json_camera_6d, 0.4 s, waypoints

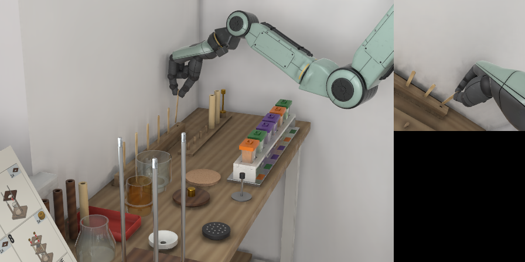R -48 -114 1841, -22 88 42, -91 -34 24, 0, tips 20 49 148, 22 66 150, 8 54 76, -14 52 68. Base. Camera 681, 1 -94 -35
{"arm": {"position": [-0.048, -0.114, 1.841], "rotation": [-0.349, 0.326, -0.878, -0.910, -0.341, 0.235], "gripper": 0.000, "thumb": [0.020, 0.049, 0.148], "index": [0.022, 0.066, 0.150], "middle": [0.008, 0.054, 0.076], "ring": [-0.014, 0.052, 0.068]}, "base": [0.000, 0.000, 0.000]}

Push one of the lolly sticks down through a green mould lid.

{"arm": {"position": [-0.048, -0.120, 1.838], "rotation": [-0.349, 0.326, -0.879, -0.910, -0.340, 0.236], "gripper": 0.000, "thumb": [0.021, 0.056, 0.146], "index": [0.023, 0.060, 0.148], "middle": [0.008, 0.054, 0.076], "ring": [-0.014, 0.051, 0.068]}, "base": [0.000, 0.000, 0.000]}
